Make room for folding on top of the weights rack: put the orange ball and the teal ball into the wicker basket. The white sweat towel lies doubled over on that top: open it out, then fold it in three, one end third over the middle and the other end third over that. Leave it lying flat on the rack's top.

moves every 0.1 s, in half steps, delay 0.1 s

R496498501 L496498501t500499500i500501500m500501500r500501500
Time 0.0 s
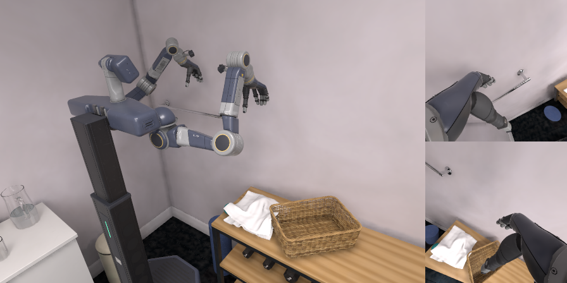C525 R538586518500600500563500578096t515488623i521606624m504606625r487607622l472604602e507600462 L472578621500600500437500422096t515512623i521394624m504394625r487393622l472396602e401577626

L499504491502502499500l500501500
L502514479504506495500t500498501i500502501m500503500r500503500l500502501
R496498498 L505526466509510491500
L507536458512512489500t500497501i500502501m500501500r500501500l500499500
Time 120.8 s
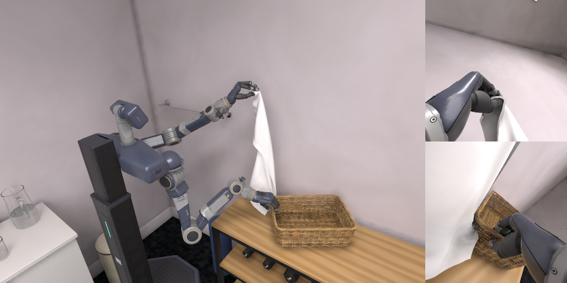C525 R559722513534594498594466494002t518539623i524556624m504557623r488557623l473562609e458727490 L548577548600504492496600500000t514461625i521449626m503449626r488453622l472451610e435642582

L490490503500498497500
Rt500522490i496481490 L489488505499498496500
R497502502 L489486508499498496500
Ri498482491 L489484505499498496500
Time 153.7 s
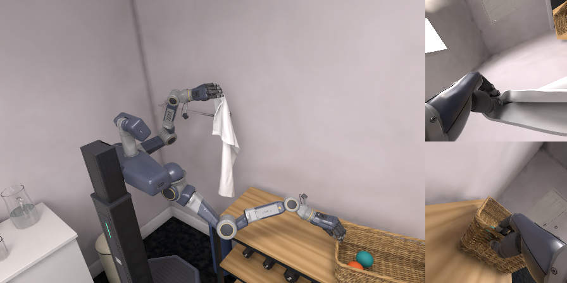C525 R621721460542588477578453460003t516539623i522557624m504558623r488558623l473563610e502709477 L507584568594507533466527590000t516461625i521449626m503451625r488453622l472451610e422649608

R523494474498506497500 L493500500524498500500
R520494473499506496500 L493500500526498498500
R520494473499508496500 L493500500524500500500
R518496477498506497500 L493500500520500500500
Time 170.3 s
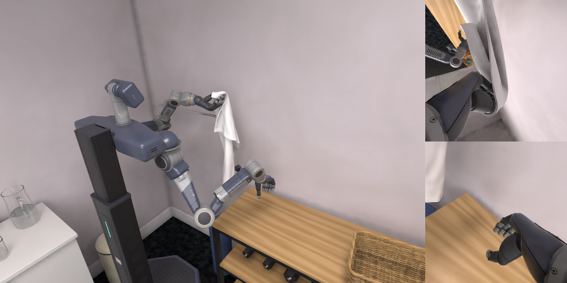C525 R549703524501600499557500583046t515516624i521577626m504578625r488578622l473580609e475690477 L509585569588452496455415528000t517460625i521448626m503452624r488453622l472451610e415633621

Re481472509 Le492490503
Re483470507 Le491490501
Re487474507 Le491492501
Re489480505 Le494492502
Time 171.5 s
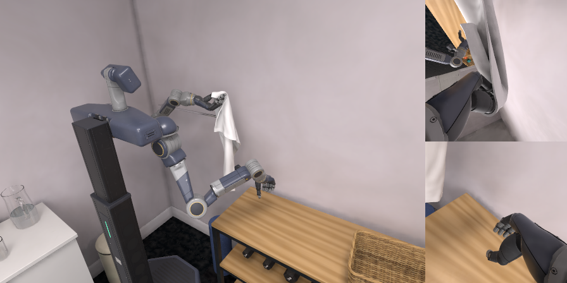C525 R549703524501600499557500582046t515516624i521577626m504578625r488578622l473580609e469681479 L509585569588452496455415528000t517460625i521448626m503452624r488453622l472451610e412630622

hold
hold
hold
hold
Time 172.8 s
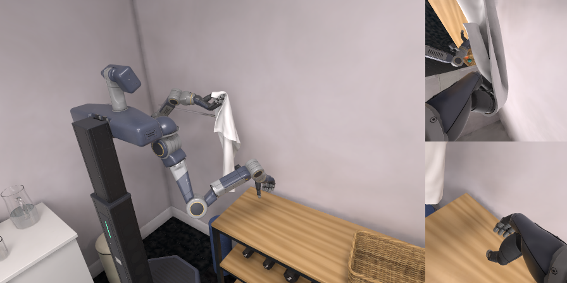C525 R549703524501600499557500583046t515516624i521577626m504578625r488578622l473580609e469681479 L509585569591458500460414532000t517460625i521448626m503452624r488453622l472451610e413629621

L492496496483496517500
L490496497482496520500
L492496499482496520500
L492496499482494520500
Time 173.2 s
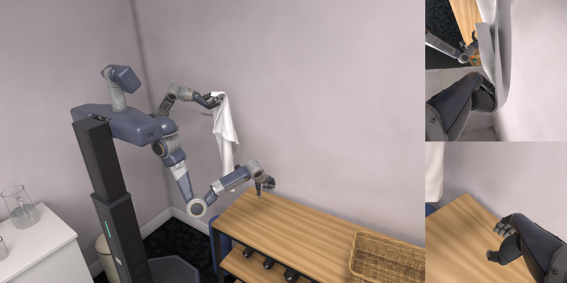C525 R549703524501600499557500582046t515516624i521577626m504578625r488578622l473580609e469681479 L508586569596473508472414543000t517460625i521448626m503452624r488453622l472451610e416624619

L492496499482494520500
L493496497481496521500
L493496497481496521500
L493494500482496520500
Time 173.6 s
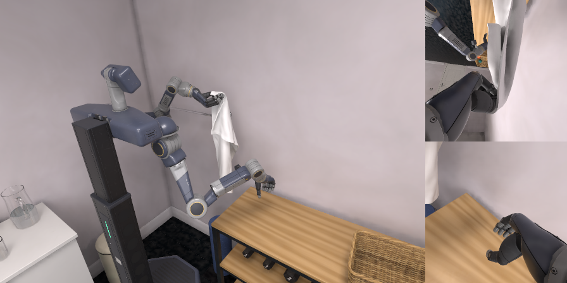C525 R549703524501600499557500582046t515516624i521577626m504578625r488578622l473580609e469681479 L507586569598490514484418555000t517460625i521448626m503452624r488453622l472451610e419619616

L493496500482494520500
L492496499481494519500
L493496497481496519500
L494494499481496521500
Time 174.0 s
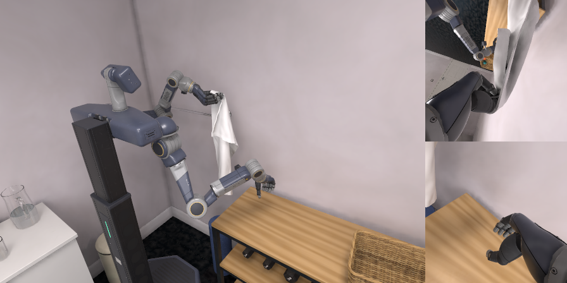C525 R549703524501600499557500582046t515516624i521577626m504578625r488578622l473580609e469681479 L506586569598507518493425565000t517460625i521448626m503452624r488453622l472451610e421615614

L493496500481494521500
L492496499482494520500
L494496499482496520500
L494496499482496520500
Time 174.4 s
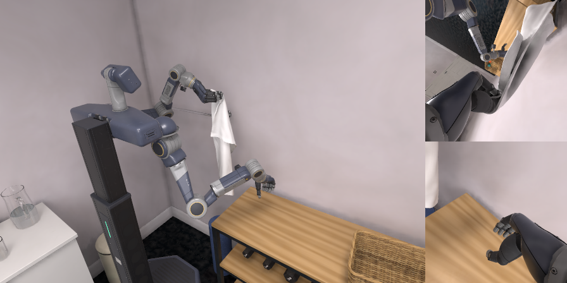C525 R549703524501600499557500582046t515516624i521577626m504578625r488578622l473580609e469681479 L506587569595525519502434575000t516460625i521448626m503451624r488453622l472451610e424611611

L493496500481496519500
L493496500480496520500
L493496500481494521500
L494496499482494520500
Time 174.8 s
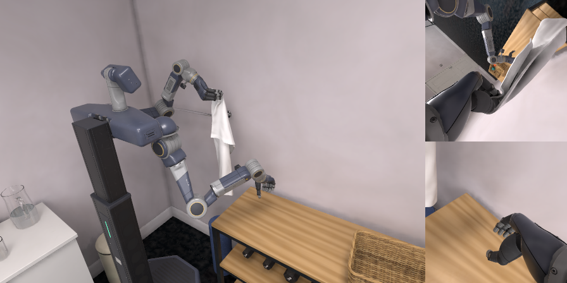C525 R549703524501600499557500582046t515516624i521577626m504578625r488578622l473580609e469681479 L505587569590540518508446583000t516460625i521448626m503451624r488453622l472451610e425607608

L494496499482496520500
L493496500482496520500
L493496500482494520500
L494496502481494519500
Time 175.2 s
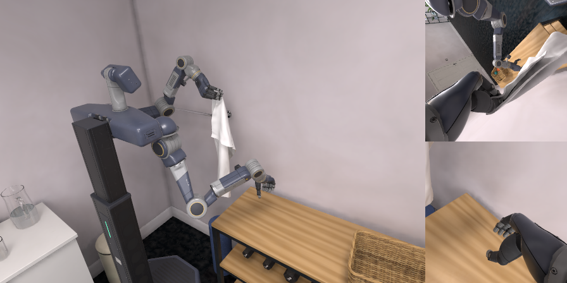C525 R549703524501600499557500582046t515516624i521577626m504578625r488578622l473580609e469681479 L504587569582556515512459590000t516460625i522448626m503451624r488453622l472451610e427604605

L494496499481496519500
L493498500481496521500
L494496502481496521500
L494498502482494520500
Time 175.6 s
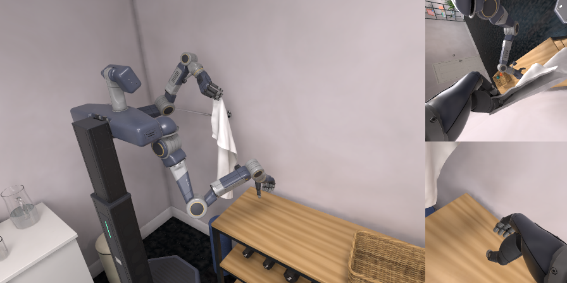C525 R549703524501600499557500582046t515516624i521577626m504578625r488578622l473580609e469681479 L503587569571570508514475596000t516460625i522448626m503451624r488453622l472451610e428601602

L496498501485496516500
L496498501488496514500
L496498501490496510500
L496498501493498507500
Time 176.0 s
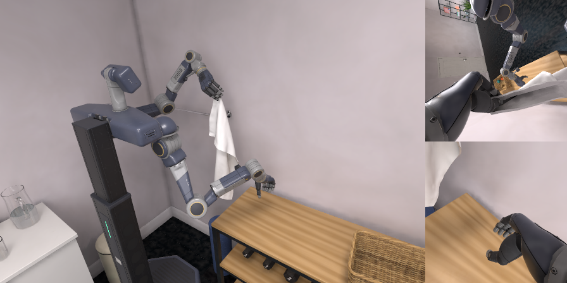C525 R549703524501600499557500582046t515516624i521577626m504578625r488578622l473580609e469681479 L502588568562578502513487598000t516460625i522448626m503451624r488453622l472451610e428599600

hold
hold
hold
hold
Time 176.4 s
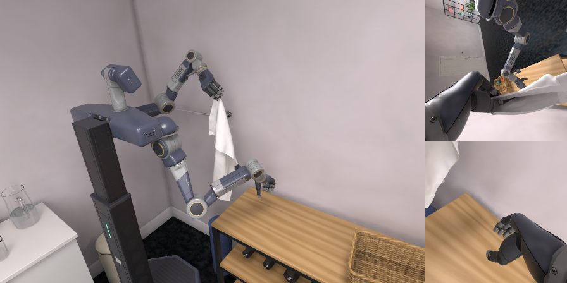C525 R549703524501600499557500582046t515516624i521577626m504578625r488578622l473580609e469681479 L502588568562579501513488598000t516460625i522448626m503451624r488453622l472451610e428598600

hold
hold
hold
hold
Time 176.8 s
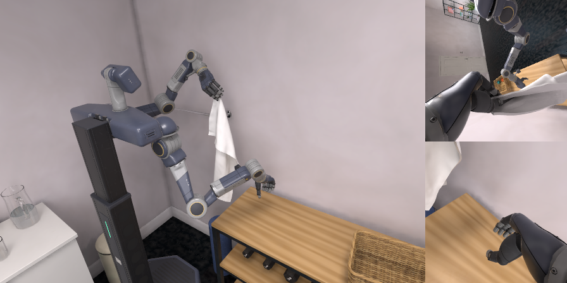C525 R549703524501600499557500582046t515516624i521577626m504578625r488578622l473580609e469681479 L502588569562579501513488598000t516460625i522448626m503451624r488453622l472451610e428598600

hold
hold
hold
hold
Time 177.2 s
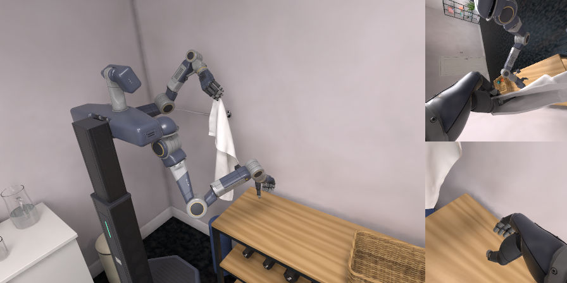C525 R549703524501600499557500582046t515516624i521577626m504578625r488578622l473580609e469681479 L502588569562579501513488598000t516460625i522448626m503451624r488453622l472451610e428598600

hold
hold
hold
hold
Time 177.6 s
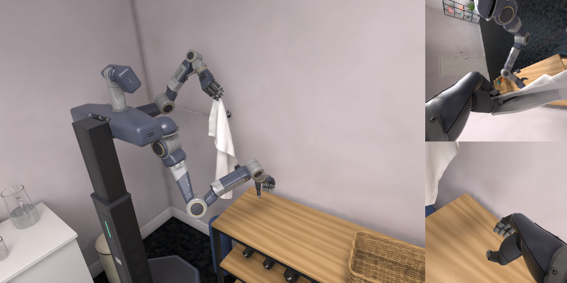C525 R549703524501600499557500582046t515516624i521577626m504578625r488578622l473580609e469681479 L502588569562579501513488598000t516460625i522448626m503451624r488453622l472451610e428598600

hold
hold
hold
hold
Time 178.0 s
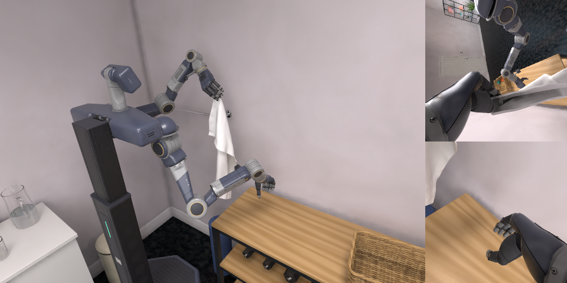C525 R549703524501600499557500582046t515516624i521577626m504578625r488578622l473580609e469681479 L502588569562579501513488598000t516460625i522448626m503451624r488453622l472451610e428598600

hold
hold
hold
hold
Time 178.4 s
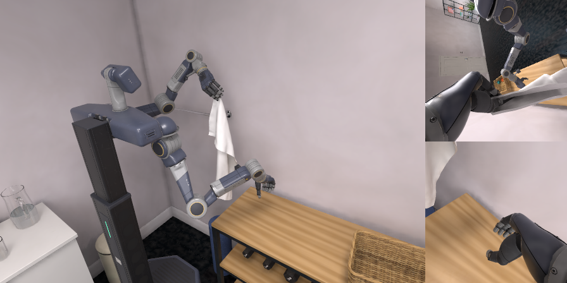C525 R549703524501600499557500582046t515516624i521577626m504578625r488578622l473580609e469681479 L502588569562579501513488598000t516460625i522448626m503451624r488453622l472451610e428598600

hold
hold
hold
hold
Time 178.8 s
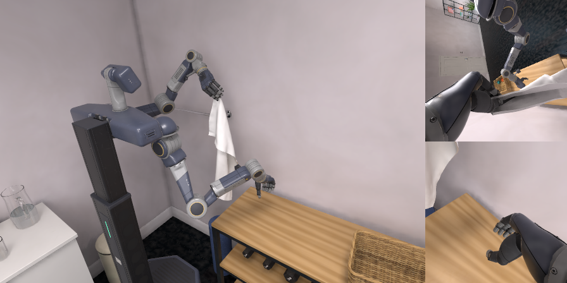C525 R549703524501600499557500582046t515516624i521577626m504578625r488578622l473580609e469681479 L502588569562579501513488598000t516460625i522448626m503451624r488453622l472451610e428598600

hold
hold
hold
hold
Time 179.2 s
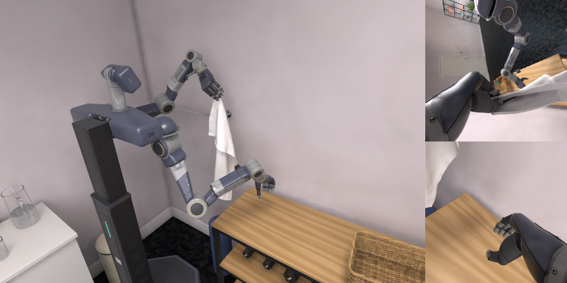C525 R549703524501600499557500582046t515516624i521577626m504578625r488578622l473580609e469681479 L502588569562579501513488598000t516460625i522448626m503451624r488453622l472451610e428598600

hold
hold
hold
hold
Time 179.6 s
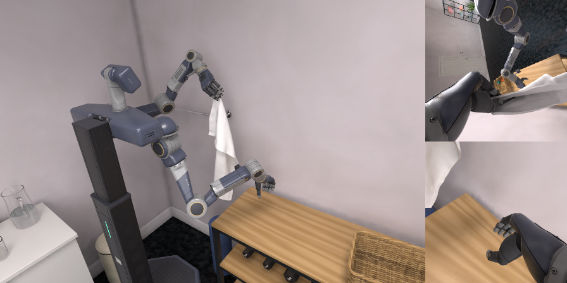C525 R549703524501600499557500582046t515516624i521577626m504578625r488578622l473580609e469681479 L502588569562579501513488598000t516460625i521448626m503451624r488453622l472451610e428598600

hold
hold
hold
hold
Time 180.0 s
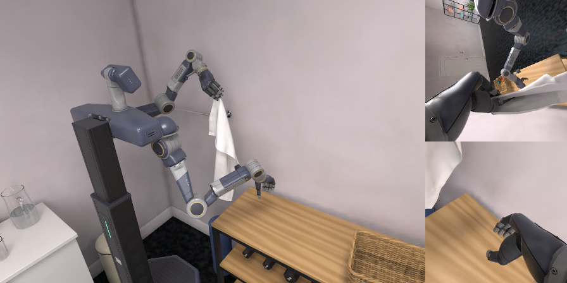C525 R549703524501600499557500582046t515516624i521577626m504578625r488578622l473580609e469681479 L502588569562579501513488598000t516460625i521448626m503451624r488453622l472451610e428598600

hold
hold
hold
hold
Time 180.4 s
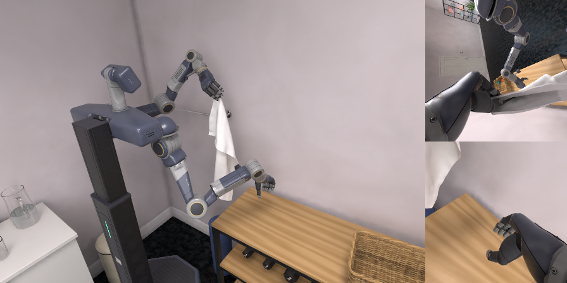C525 R549703524501600499557500582046t515516624i521577626m504578625r488578622l473580609e469681479 L502588569562579501513488598000t516460625i521448626m503451624r488453622l472451610e428598600

hold
hold
hold
hold
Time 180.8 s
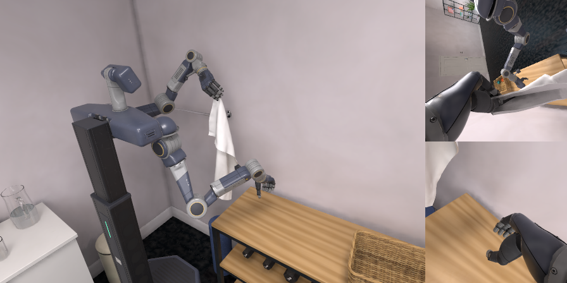C525 R549703524501600499557500583046t515516624i521577626m504578625r488578622l473580609e469681479 L502588569562579501513488598000t516460625i521448626m503451624r488453622l472451610e428598600

hold
hold
hold
hold
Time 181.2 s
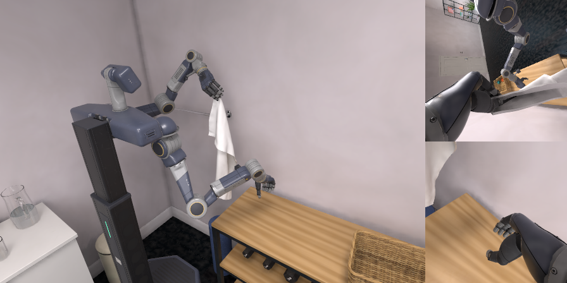C525 R549703524501600499557500582046t515516624i521577626m504578625r488578622l473580609e469681479 L502588569562579501513488598000t516460625i521448626m503451624r488453622l472451610e428598600

hold
hold
hold
hold
hold
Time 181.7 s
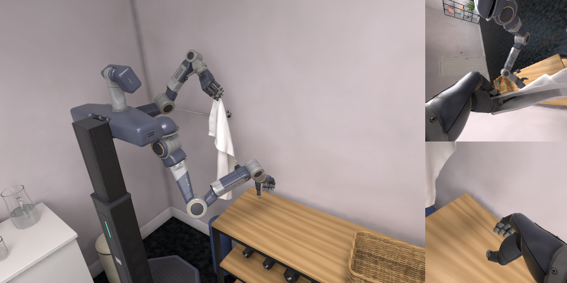C525 R549703524501600499557500582046t515516624i521577626m504578625r488578622l473580609e469681479 L502588569562579501513488598000t516460625i521448626m503451624r488453622l472451610e428598600

hold
hold
hold
hold
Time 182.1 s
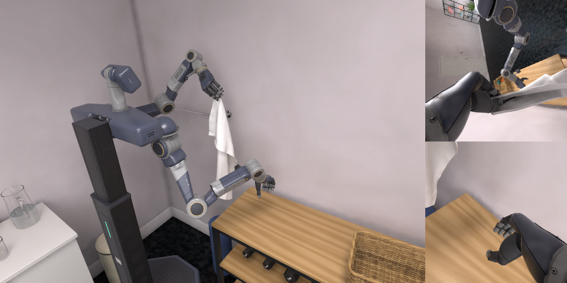C525 R549703524501600499557500582046t515516624i521577626m504578625r488578622l473580609e469681479 L502588569562579501513488598000t516460625i521448626m503451624r488453622l472451610e428598600

hold
hold
hold
hold
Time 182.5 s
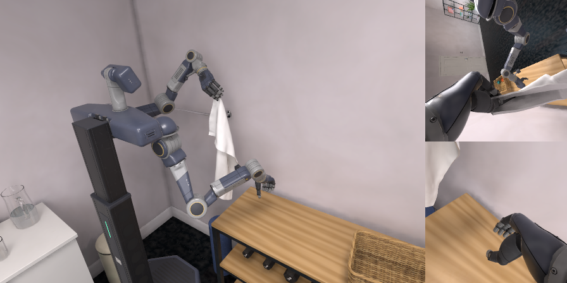C525 R549703524501600499557500583046t515516624i521577626m504578625r488578622l473580609e469681479 L502588569562579501513488598000t516460625i521448626m503451624r488453622l472451610e428598600

hold
hold
hold
hold
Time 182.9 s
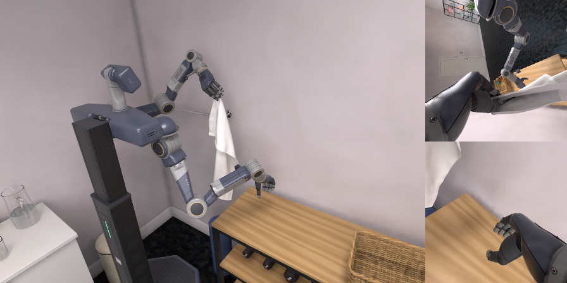C525 R549703524501600499557500582046t515516624i521577626m504578625r488578622l473580609e469681479 L502588569562579501513488598000t516460625i521448626m503451624r488453622l472451610e428598600

hold
hold
hold
hold
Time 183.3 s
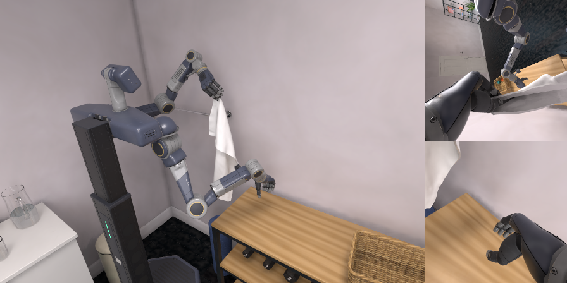C525 R549703524501600499557500582046t515516624i521577626m504578625r488578622l473580609e469681479 L502588569562579501513488598000t516460625i521448626m503451624r488453622l472451610e428598600

hold
hold
hold
hold
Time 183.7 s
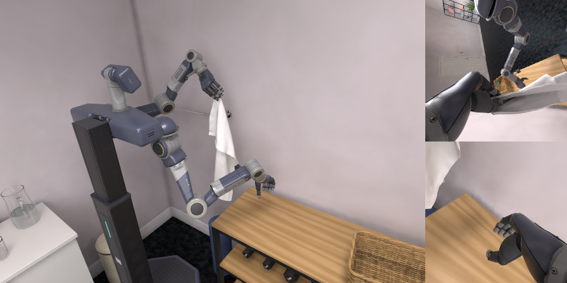C525 R549703524501600499557500583046t515516624i521577626m504578625r488578622l473580609e469681479 L502588569562579501513488598000t516460625i522448626m503451624r488453622l472451610e428598600

hold
hold
hold
hold
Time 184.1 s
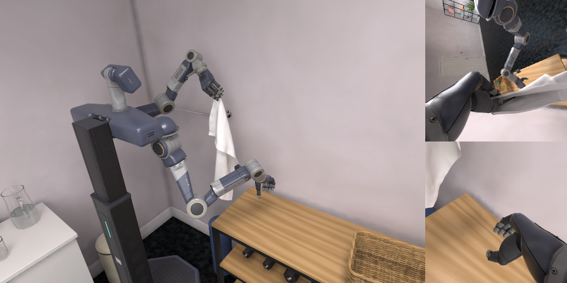C525 R549703524501600499557500582046t515516624i521577626m504578625r488578622l473580609e469681479 L502588569562579501513488598000t516460625i521448626m503451624r488453622l472451610e428598600

hold
hold
hold
hold
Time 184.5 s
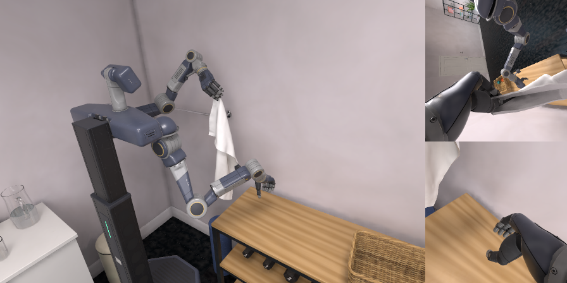C525 R549703524501600499557500582046t515516624i521577626m504578625r488578622l473580609e469681479 L502588569562579501513488598000t516460625i521448626m503451624r488453622l472451610e428598600

hold
hold
hold
hold
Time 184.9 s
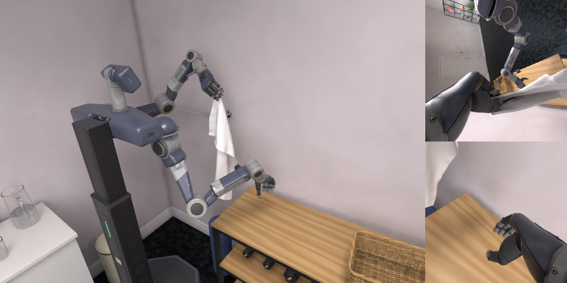C525 R549703524501600499557500582046t515516624i521577626m504578625r488578622l473580609e469681479 L502588569562579501513488598000t516460625i521448626m503451624r488453622l472451610e428598600

hold
hold
hold
hold
hold
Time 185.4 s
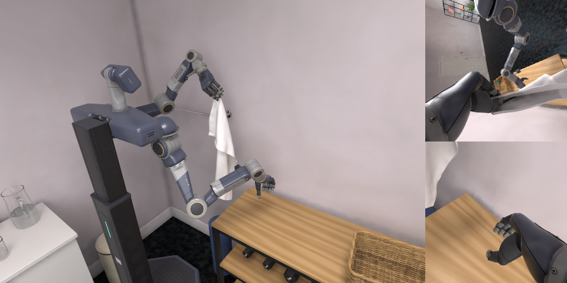C525 R549703524501600499557500582046t515516624i521577626m504578625r488578622l473580609e469681479 L502588569562579501513488598000t516460625i521448626m503451624r488453622l472451610e428598600

hold
hold
hold
hold
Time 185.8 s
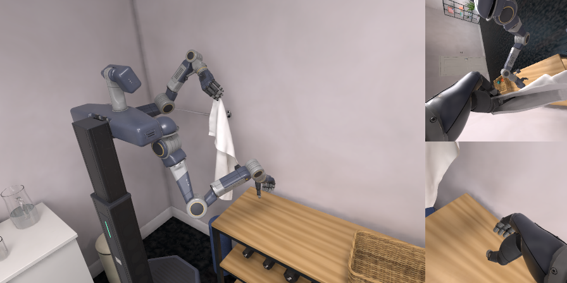C525 R549703524501600499557500582046t515516624i521577626m504578625r488578622l473580609e469681479 L502588569562579501513488598000t516460625i521448626m503451624r488453622l472451610e428598600

hold
hold
hold
hold
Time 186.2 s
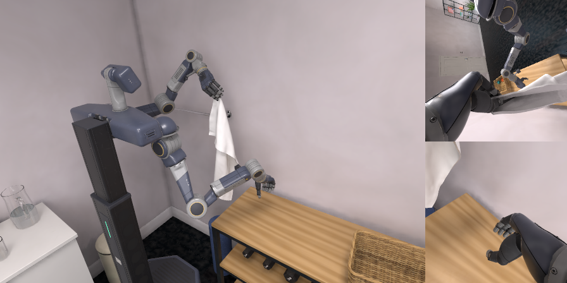C525 R549703524501600499557500583046t515516624i521577626m504578625r488578622l473580609e469681479 L502588569562579501513488598000t516460625i521448626m503451624r488453622l472451610e428598600

hold
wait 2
R495498504501500502500 L493496497499504498500
R493500507504498505500 L490496497499506498500
R491500511505498506500 L488498497499510498500
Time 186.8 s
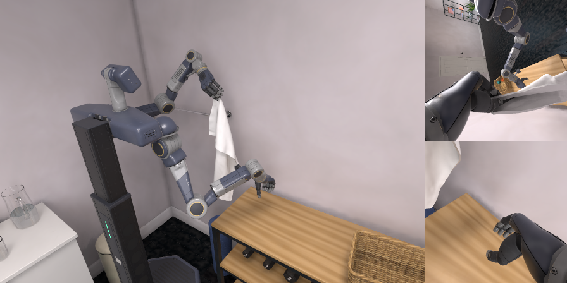C525 R549703525500600500556500583046t515516624i521577626m504578625r488578622l473580609e470681479 L502587568562578500515488598000t516460625i521448626m503451624r488453622l472451610e428598600

R491500514504498509500 L488500497498512497500
R489500518507496513500 L486498495498514497500
R485500521509496513500 L485498493498518497500
R485502521508496511500 L485498493496518495500
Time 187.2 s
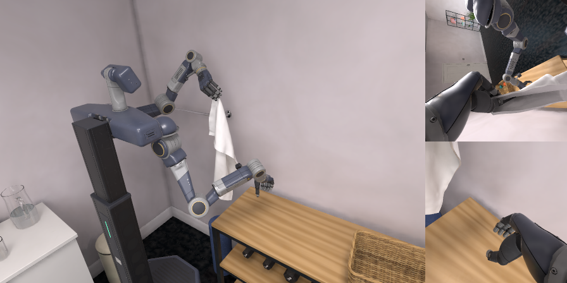C525 R547703528492600504554501584046t515516624i521577626m504578625r488578622l473580609e472680480 L500587567563577493524489596000t516460625i521448626m503451624r488453622l472451610e428599600

R488504521507496513500t500499500i500501500l500501500 L485498493498518494500
R488504521508498514500 L484498495499518496500
R487502519507498513500 L484498495498516497500
R486502518507496513500 L485498493498516497500
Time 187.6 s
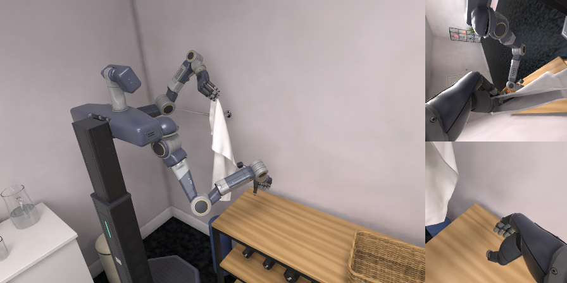C525 R544705534481598510552502585047t515515624i521578625m504578625r488578622l473581609e474679481 L497587565564574481538490592000t516460625i522448626m503451624r488453622l472451610e429600600

R486502518509496513500m500501500r500501500 L485498493498518497500
R484502519509496513500 L484496495498518497500
R484504519507496513500 L484498495498518497500
R485502521507496513500 L484498495498518497500
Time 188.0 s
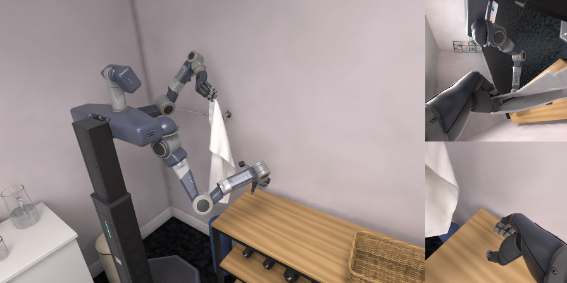C525 R541705538471595515549501587048t515515624i521578625m504578625r488579622l473581609e476679482 L495587564563573473548490587000t516460625i522448626m503451624r488453622l472451610e429600599

R487502519508496511500 L484498495496516495500
R487502519508498511500 L484498495498516494500
R485502521507498513500 L485498496499518496500e497492502
R485502521508496514500 L485498493498518497500
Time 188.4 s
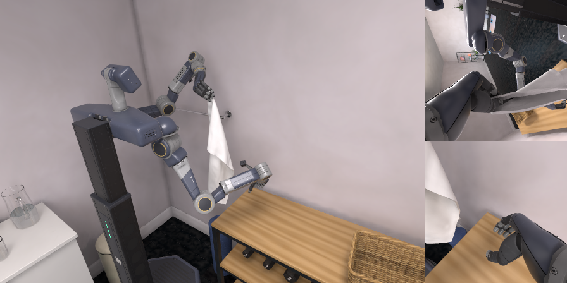C525 R538706542462591519547501588048t515515624i521578625m504578625r488579622l473581609e478678483 L493587562562570463559490580000t516460625i522448626m503451624r488453622l472451610e429600599

R487502519508496514500t500499500l500501500 L485498493498518497500e493488507
R484504519507496513500 L485498493498518497500e489484513
R484504519508496511500 L484496495499516496500e487482517
R485502521508496511500 L484498495499516496500e486480515
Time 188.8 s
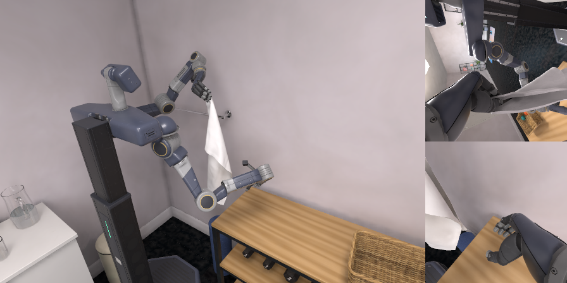C525 R535707547452585522544501590049t515515624i521578625m504578625r488579622l473582609e479677485 L490586560558568454569489572000t516460625i522448626m503451625r488453622l472451610e427597602

R487502519507498513500i500501500m500501500r500501500 L486498495496518495500e485476511
R487502517507498513500 L488498497498516497500e489478508
R488502514507498510500 L488498497498512497500e489480505
R491500509505498506500e507498500 L489498495498510497500
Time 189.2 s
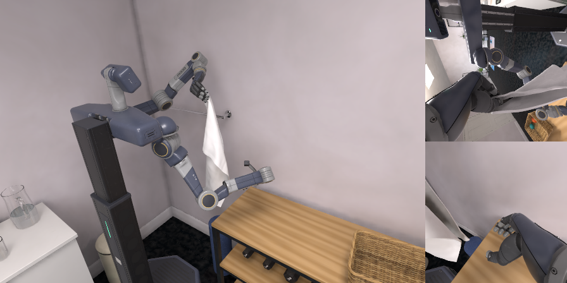C525 R532708551444578526542500591049t515515624i521579625m504579625r488580622l473582609e481677487 L488586559553565446577488562000t517460625i522448626m503451625r488453622l472451610e424593604

R492500506 L492498499499506498500e496488501
L493496497
hold
hold
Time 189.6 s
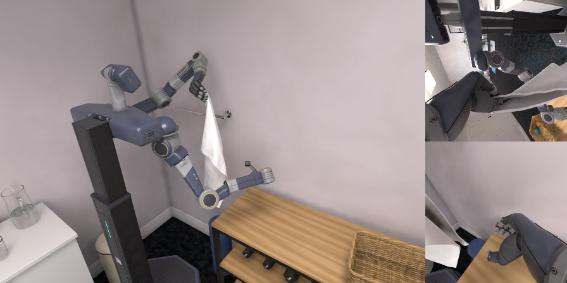C525 R532708552442577526541500591050t515515624i521579625m504579625r488580622l473582609e481677486 L487586559552564444579488560000t517459625i522448626m503451625r488453622l472451610e424591605

hold
hold
hold
L493500497
